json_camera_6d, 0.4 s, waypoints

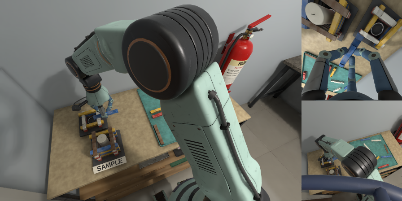R -209 53 616, 3 67 74, -35 -69 64, 16, tips 0 -20 147, 11 7 146, -12 8 145. Base. Head -22 51. Camera 1533, 0 -63 -77
{"arm": {"position": [-0.209, 0.053, 0.616], "rotation": [-0.936, 0.280, -0.212, -0.350, -0.687, 0.637], "gripper": 0.016, "thumb": [0.000, -0.020, 0.147], "index": [0.011, 0.007, 0.146], "middle": [-0.012, 0.008, 0.145]}, "base": [0.000, 0.000, 0.000], "head": [-0.378, 0.886]}

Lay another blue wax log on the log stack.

{"arm": {"position": [-0.291, 0.079, 0.638], "rotation": [-0.936, 0.276, -0.218, -0.350, -0.678, 0.646], "gripper": 0.001, "thumb": [0.000, -0.012, 0.144], "index": [0.009, 0.001, 0.144], "middle": [-0.012, 0.003, 0.144]}, "base": [0.000, 0.000, 0.000], "head": [-0.377, 0.885]}
